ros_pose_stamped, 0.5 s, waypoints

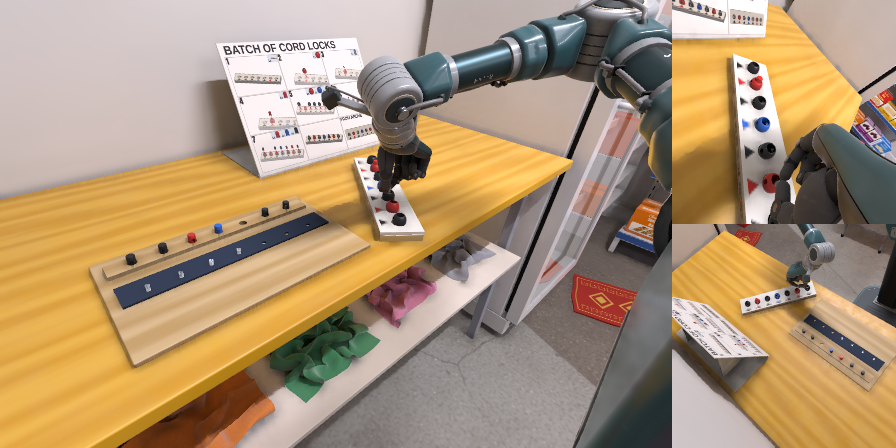R 476 -260 64, 0 1 -100, 24 -97 0, 0, tips 17 36 107, 19 52 108, 7 43 70, -9 41 62, -21 39 56. Base. Camera 138 249 367, 57 -62 -53, -71 -70 4
pose: {position: {x: 0.4763, y: -0.2603, z: 0.0638}, orientation: {x: -0.993, y: -0.118, z: -0.002, w: 0.003}}
gripper: {position: 0.0000}
thumb: {thumb_x: 0.0172, thumb_y: 0.0362, thumb_z: 0.1066}
index: {index_x: 0.0190, index_y: 0.0522, index_z: 0.1083}
middle: {middle_x: 0.0067, middle_y: 0.0434, middle_z: 0.0697}
ring: {ring_x: -0.0095, ring_y: 0.0405, ring_z: 0.0624}
little: {little_x: -0.0209, little_y: 0.0393, little_z: 0.0560}
base: {forward: 0.0000, left: 0.0000, turn_left: 0.000}

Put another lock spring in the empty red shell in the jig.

pose: {position: {x: 0.4721, y: -0.2753, z: 0.0466}, orientation: {x: -0.996, y: -0.091, z: 0.000, w: 0.001}}
thumb: {thumb_x: 0.0174, thumb_y: 0.0386, thumb_z: 0.1055}
index: {index_x: 0.0189, index_y: 0.0499, index_z: 0.1070}
middle: {middle_x: 0.0066, middle_y: 0.0433, middle_z: 0.0704}
ring: {ring_x: -0.0096, ring_y: 0.0406, ring_z: 0.0624}
little: {little_x: -0.0206, little_y: 0.0393, little_z: 0.0558}
base: {forward: 0.0001, left: 0.0000, turn_left: 0.000}
